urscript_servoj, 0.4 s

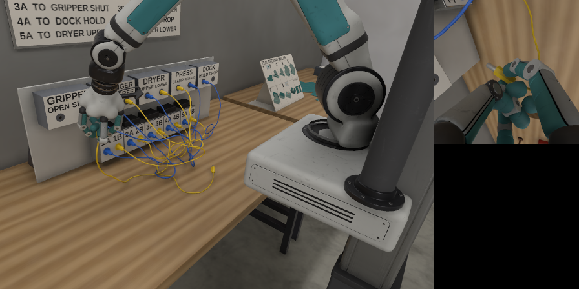R joints -30 29 106 -24 30 -66, 598 252 224, 35 -3 -94, -40 90 -18, 29, tips 0 29 99, 10 -7 145, 16 22 108, -10 7 145, 15 5 119. Torso joints 784. Base. Camera -81 675 593, 51 -74 -45, -80 -60 9
servoj([-0.5224, 0.5073, 1.8536, -0.4195, 0.5201, -1.1544])
rq_move(208)
set_thumb([0.000, 0.029, 0.099])
set_index([0.010, -0.007, 0.145])
set_middle([0.016, 0.022, 0.108])
set_ring([-0.010, 0.007, 0.145])
set_little([0.015, 0.005, 0.119])
set_torso([0.784])
set_base([0.000, 0.000, 0.0000])

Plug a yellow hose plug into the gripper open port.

servoj([-0.4859, 0.6278, 1.6630, -0.5615, 0.4489, -1.5380])
rq_move(214)
set_thumb([0.000, 0.028, 0.100])
set_index([-0.007, 0.002, 0.133])
set_ring([0.004, -0.005, 0.134])
set_little([0.016, 0.005, 0.117])
set_base([0.000, 0.000, 0.0001])
